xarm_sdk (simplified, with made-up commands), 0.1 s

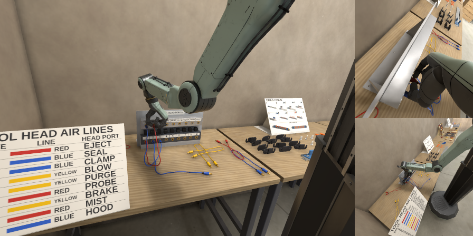R 575 -298 143, 32 15 -93, -71 -62 -35, 5, tips 21 39 128, 25 73 131, 8 54 77, -13 51 68. Base. Camera 102 386 491, 41 -85 -32, -89 -45 6
arm.set_servo_cartesian([575.0, -297.9, 142.8, -159.6, -5.2, -50.9])
arm.set_gripper_position(38)
arm.move_thumb(21.1, 39.0, 128.2)
arm.move_index(24.9, 72.7, 130.8)
arm.move_middle(8.3, 53.9, 76.5)
arm.move_ring(-13.4, 51.1, 67.9)
base.move(0.0, 0.0, 0.0)

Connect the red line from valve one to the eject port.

arm.set_servo_cartesian([567.1, -296.9, 155.6, -159.7, -5.3, -50.9])
arm.set_gripper_position(95)
arm.move_thumb(22.1, 35.0, 128.2)
arm.move_index(23.9, 77.7, 129.8)
arm.move_middle(8.3, 53.2, 82.9)
arm.move_ring(-13.4, 49.1, 76.9)
base.move(-0.1, 0.0, 0.0)
